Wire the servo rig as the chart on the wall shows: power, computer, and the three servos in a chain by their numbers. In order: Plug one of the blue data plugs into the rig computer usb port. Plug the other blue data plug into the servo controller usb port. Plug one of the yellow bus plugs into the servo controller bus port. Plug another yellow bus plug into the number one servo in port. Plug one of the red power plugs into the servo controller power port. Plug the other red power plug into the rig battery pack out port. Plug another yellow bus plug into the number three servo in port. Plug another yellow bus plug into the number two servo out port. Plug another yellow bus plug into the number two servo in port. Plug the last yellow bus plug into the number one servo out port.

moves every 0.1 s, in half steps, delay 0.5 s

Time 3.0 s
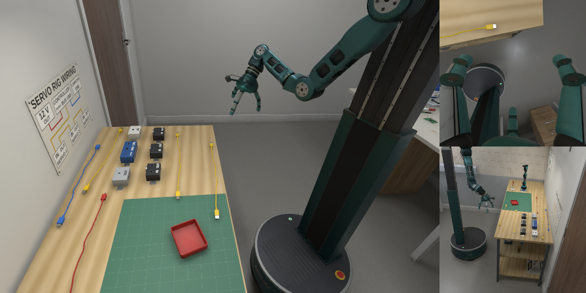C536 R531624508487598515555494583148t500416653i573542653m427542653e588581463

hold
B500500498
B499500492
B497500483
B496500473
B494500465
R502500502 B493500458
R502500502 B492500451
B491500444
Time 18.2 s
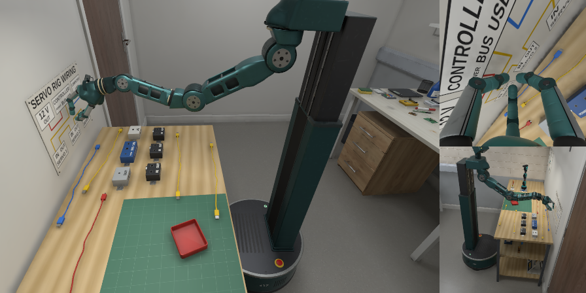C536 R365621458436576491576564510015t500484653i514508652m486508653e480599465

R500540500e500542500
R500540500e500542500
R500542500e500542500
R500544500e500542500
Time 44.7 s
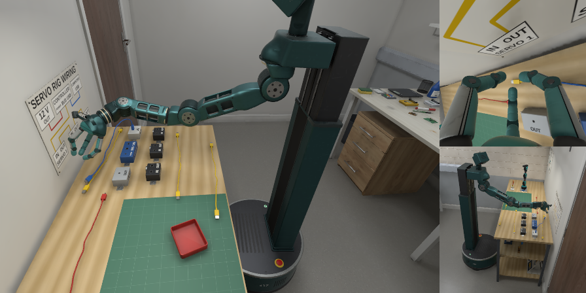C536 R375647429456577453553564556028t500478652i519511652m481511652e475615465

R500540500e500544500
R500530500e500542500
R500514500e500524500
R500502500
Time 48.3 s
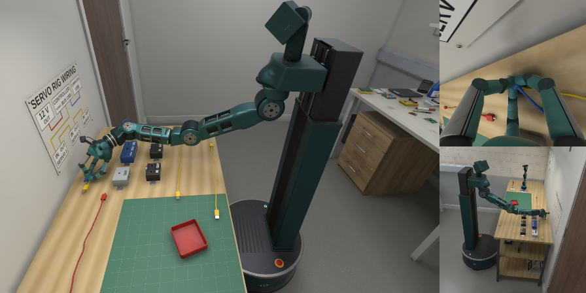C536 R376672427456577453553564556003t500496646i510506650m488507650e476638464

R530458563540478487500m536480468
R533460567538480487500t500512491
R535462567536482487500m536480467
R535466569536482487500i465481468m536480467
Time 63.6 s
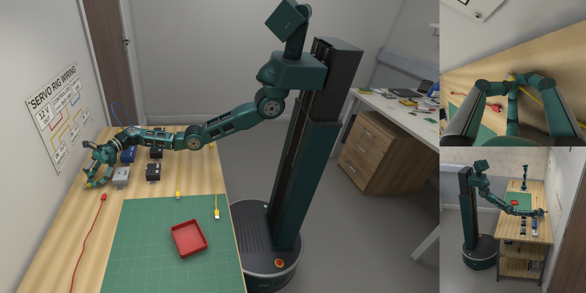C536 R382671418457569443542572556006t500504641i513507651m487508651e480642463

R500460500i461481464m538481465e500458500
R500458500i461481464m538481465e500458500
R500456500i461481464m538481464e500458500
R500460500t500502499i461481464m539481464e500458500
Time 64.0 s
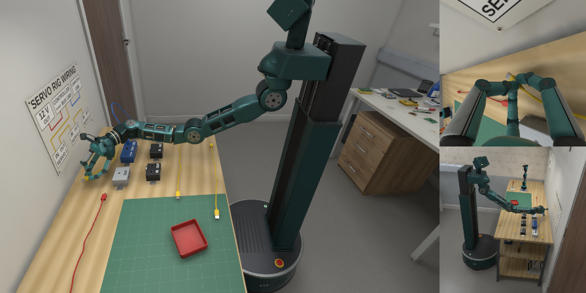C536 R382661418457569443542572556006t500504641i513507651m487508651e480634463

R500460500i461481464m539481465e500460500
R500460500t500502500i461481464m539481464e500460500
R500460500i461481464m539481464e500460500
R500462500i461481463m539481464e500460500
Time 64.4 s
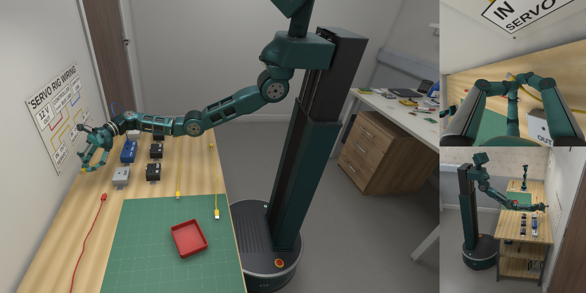C536 R382651418457569443542572556006t500504641i513507651m487508651e480625463

R500462500i461481463m539481464e500460500
R500458500t500501500i460481463m539481463e500460500
R500458500i460481463m539482463e500460500
R500462500t500501501i460481463m539482463e500460500
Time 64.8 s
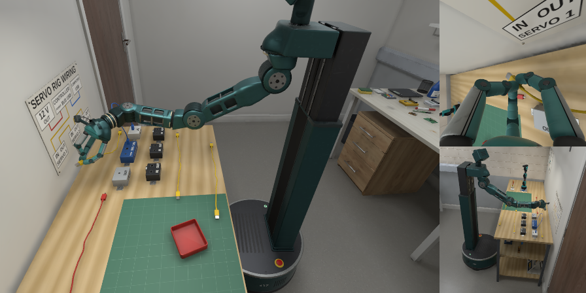C536 R382642418457569443542572556006t500503641i513507651m487508651e480616463

R500460500i460481463m539482463e500460500
R500458500t500500501i460481462m540482463e500460500
R500460500i460481462m540482463e500460500
R502462500i460481462m540482462e500462500
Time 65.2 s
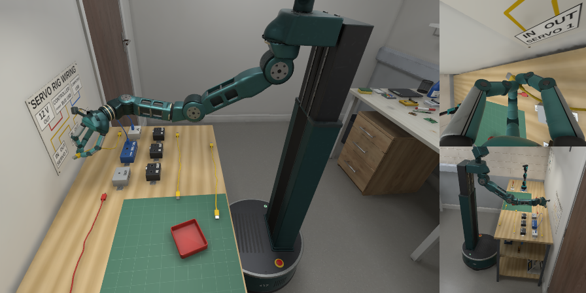C536 R382634418457569443542572556006t500503641i513507651m487508651e480607463

R500460500t500500502i460481462m540482463e500460500
R500460500i460481462m540482462e500460500
R500460500t500499502i460481462m540482462e500460500
R500460500i460481461m540482462e500460500
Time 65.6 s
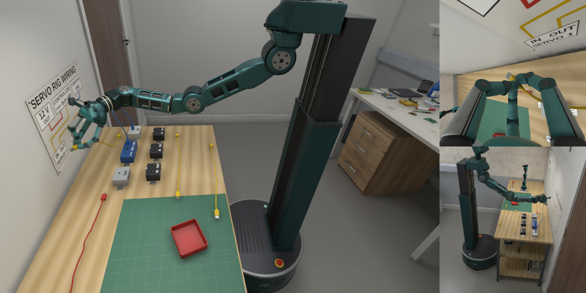C536 R382625418457569443542572556006t500503641i513507651m487508651e480598463

R500460500i459481461m540482462e500460500
R500464500i459481461m540482461e500460500
R500468500i459481461m540482461e500460500
R500476500t500498503i459482461m540482461e500466500
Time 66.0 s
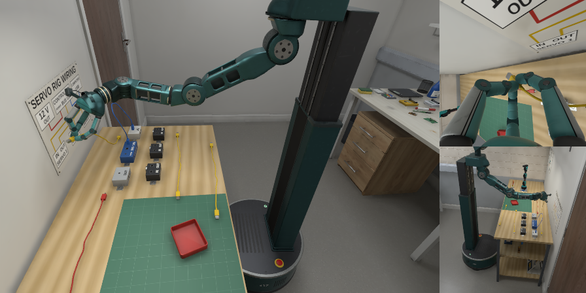C536 R382616418457569443542572556006t500503641i513507651m487508651e480590463

R500486500i459482461m540482461e500480500
Ri459482461m541482461e500492500
Ri460482462m541482461
R500498500t500500501i460482462m540482461
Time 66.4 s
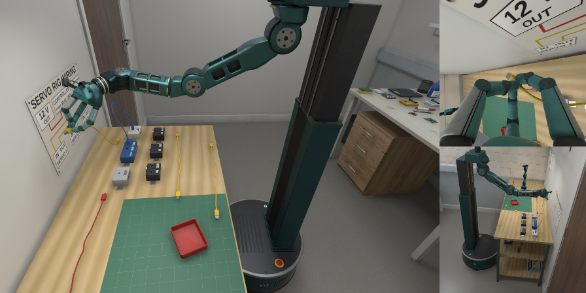C536 R382608418457569443542572556005t500503641i513507651m487508651e480581463

Ri460482462m540482461
Rt500501500i460482463m540482462
Ri460482463m540482463
Ri460482463m540482463
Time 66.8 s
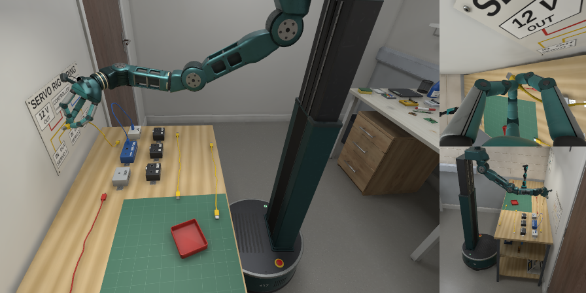C536 R382605418457569443542572556005t500502643i513507651m487508651e480576463

Ri460482462m540482462
Ri460482462m540482462
Ri460482462m540482462
Ri460482463m540482463
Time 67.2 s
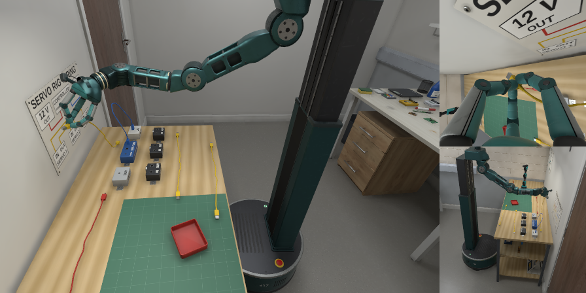C536 R382605418457569443542572556004t500501643i513507651m487508651e480576463

Ri460482463m540482463
Ri460482462m540482462
Ri460482462m540482462
R496486499i460482462m540482462
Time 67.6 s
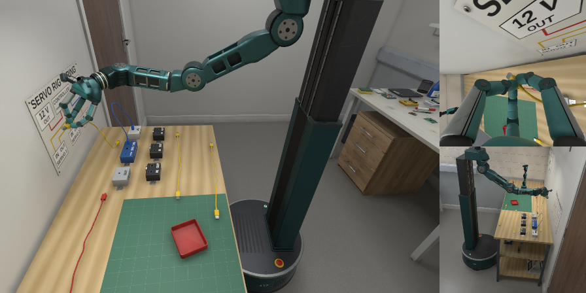C536 R382605418457569443542572556004t500501643i513507651m487508651e480576463

R493462495498502500500i460482462m540482462
R487438490496502499500i460482462m540482462
R486420488496504499500i460483462m540482462
R486406484496504501500i460483462m540482462
R491398481496504501500i460483463m540483462
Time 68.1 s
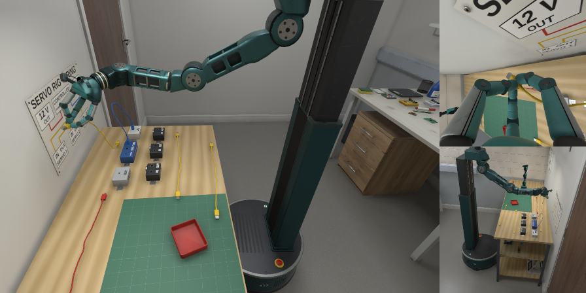C536 R382605418457569443542572556004t500501643i513507651m487508651e480576463

R496394473494502503500i460483463m540483462
R503394466494502503500i460483463m540483462
R510400457493500505500i460483463m540482462
R519408446491498505500i460483462m540482462
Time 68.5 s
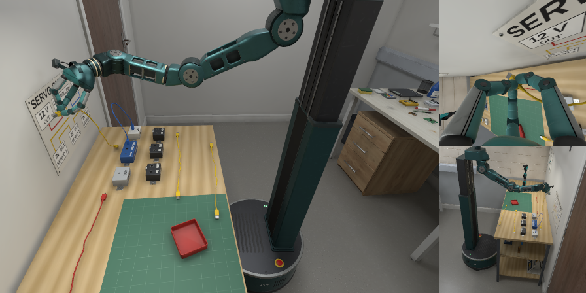C536 R379590416455568442543573553004t500501643i513507651m487508651e478572462

R533424434493492505500i460483462m540483462
R549444424499486504500i460483462m540483462
R563470422504480503500t500500501i460483463m540483462
R571492421508476503500i460483463m540483462
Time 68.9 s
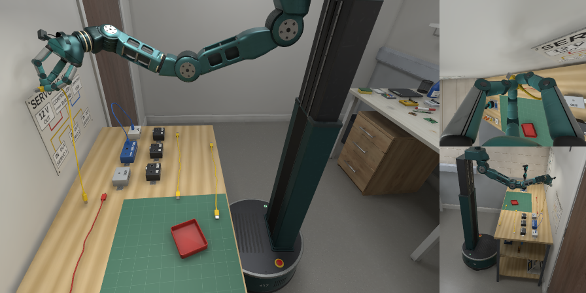C536 R378568410453565440542576549004t500501643i513507651m487508651e475566459

R577510426510474501500i460483463m540483462
R580522430512472500500i460483463m540483462
R581532436514472500500i460483463m540483462
R583540443516472502500i460483463m541483461
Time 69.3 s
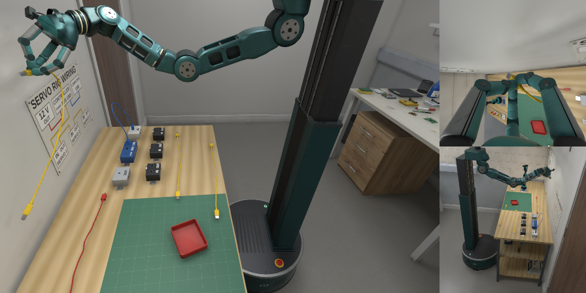C536 R386553395456561435536579550004t500501643i512507651m487508651e475564452

R582548449516472502500i460483463m540483461
R581552453516470504500i460483463m540483462
R581556457513472506500i460483463m540483462
R580562459511472508500i460483463m540483462
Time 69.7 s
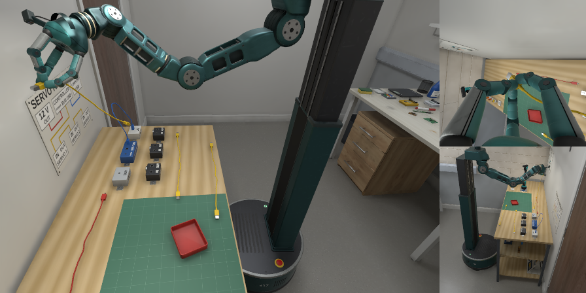C536 R403556379468566432524575562004t500501644i512507651m487508651e478567444

R578566462509472507500i460483463m541483462
R576568464507474509500i460483463m541483462
R573574468504476513500i460483463m540483462
R573578472502478514500i460483463m540483462
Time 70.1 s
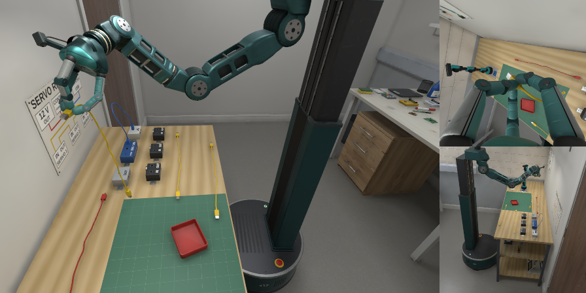C536 R421566368480573435508567574004t500501644i512507651m487508651e483574438

R572580478500480514500i460483463m541483462
R569584483500480516500i460483463m541483462
R566586491500480518500i460483463m540483462
R565588497500482518500i460483463m540483462
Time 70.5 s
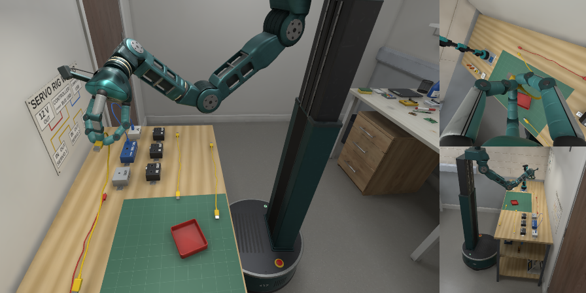C536 R438581359487576437488562577004t500501644i512507651m487508651e492583434

R564588505499484520500i460483463m541483462
R563588513501484522500i460483463m541483462
R560588520501484524500i460483463m540483462
R557586526502486529500i460483463m540483462
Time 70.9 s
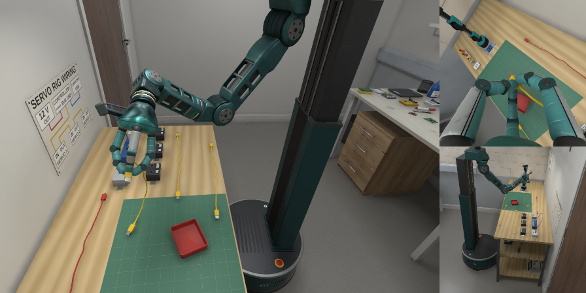C536 R454599354487575435469559575004t500501644i512507651m487508651e504595435

R554584534504486533500i460483463m540483462
R549578541505486539500i460483463m541483462
R540568548508486545500i460483463m541483462
R529558552511486552500i460483463m540483462
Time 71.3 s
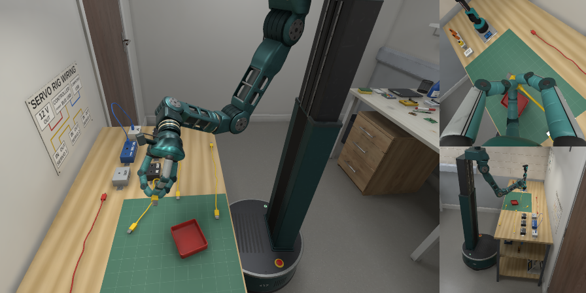C536 R467618356483573434451552570004t500501644i512507651m487508651e518606441

R519546553515484555500i460483463m540483462
R513534554521482555500i460483463m540483462
R506520541517486541500i460484463m541483461
R502508518508494517500i460484463m541483461
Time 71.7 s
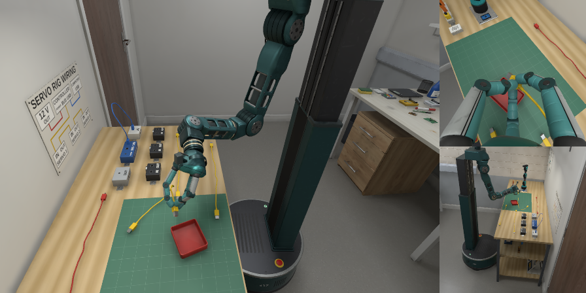C536 R478636363470569434432534565004t500501644i512507651m487508651e534614450

Ri460484463m540483462
R498500498502500500500i460484463m540483462
Ri460484463m541483462
R502500500i460484463m541483461
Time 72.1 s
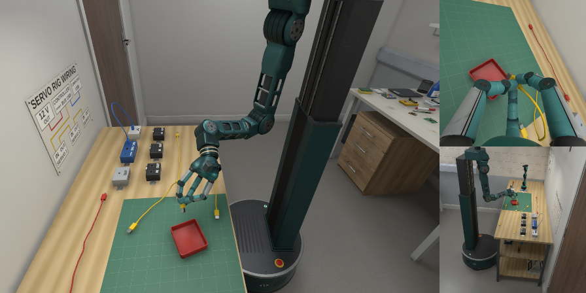C536 R482645375452561437418496558004t500501644i512507651m487508651e547617459

R506506517509492511500i460484464m541483462
R515518540523480527500i460484463m540483462
R518528557534470535500i460484463m540483462
R518530563540466534500i460484464m541483462
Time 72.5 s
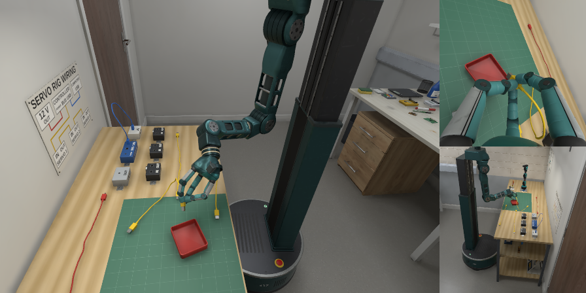C536 R482645376451561438418491557004t500501644i512507651m487508651e549617461

R513528568545466528500i460484464m541483462
R506526574547468523500i460484463m541483462
R493522580548472521500i459484463m541483462
R478516584546478518500i460484463m541483462
